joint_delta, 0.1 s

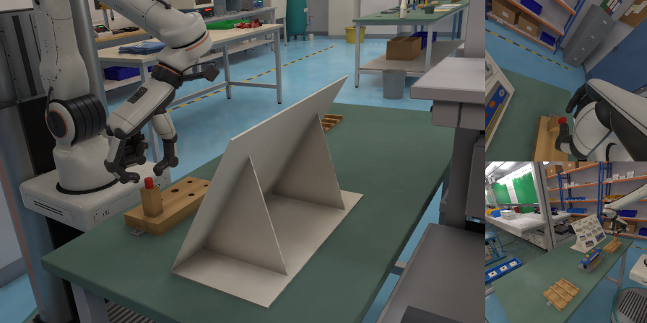R joints -5 -6 124 -63 98 96, 418 -100 105, 0 0 -100, -34 -94 0, 14, tips 24 42 155, 25 92 157, 9 62 105, -14 57 94, -31 56 84. Torso joints 375. Base. Camera 1080 -645 465, -57 73 -37, 81 59 -7

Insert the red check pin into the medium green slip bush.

R500508510508479520499t500500500i500500500m500500500r500500500l501500500 B500500500
